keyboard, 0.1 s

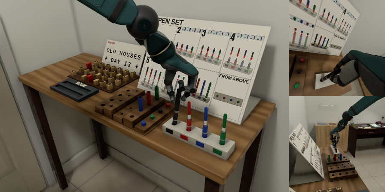R 75 340 595, -10 99 -1, 98 10 15, 7, tips 15 30 124, 16 60 125, 7 44 69. Camera 1257, -3 48 87, 100 7 0

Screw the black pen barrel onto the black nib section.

> x1 thumb -4 1 0 index 4 -2 0
